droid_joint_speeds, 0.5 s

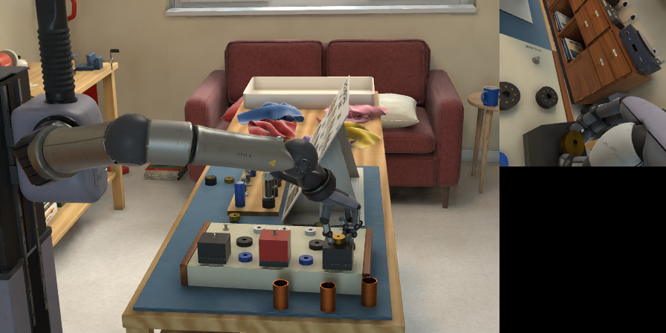R joints 114 38 52 69 -52 -42 -19, 641 -172 111, -1 -1 -100, 82 57 -1, 21, tips 11 22 104, 20 55 105, 5 55 105, -8 34 55. Torso joints 732. Base. Camera 663 -1568 718, -13 94 -31, 99 13 -3

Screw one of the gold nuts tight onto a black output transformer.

[0.47, -1.03, -1.12, 0.18, -0.11, 0.11, 2.56, 0.97, 0.007, 0.038, -0.018, -0.002, -0.023, -0.008, -0.002, -0.021, -0.011, 0.000, 0.000, -0.008, -0.003, 0.000, 0.000, 0.000]
